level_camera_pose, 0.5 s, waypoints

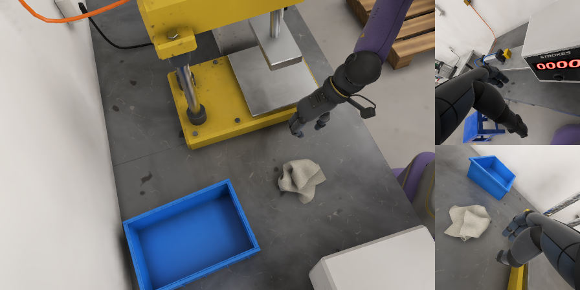R 142 775 432, 0 100 0, -98 0 -21, 30, tips 17 17 106, 26 63 106, 7 63 106. L 459 642 51, 3 100 7, 48 -8 88, 83, tips 17 11 104, 26 -92 107, 7 -92 107. Camera 868, -10 89 45, 99 11 0
R535694358500600500402500479030t500500500i500500500m500500500 L615661263503600507548492588083t500500500i500500500m500500500

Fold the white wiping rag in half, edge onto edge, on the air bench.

R527698345506600506411508454015t500508500i500493500m500493500
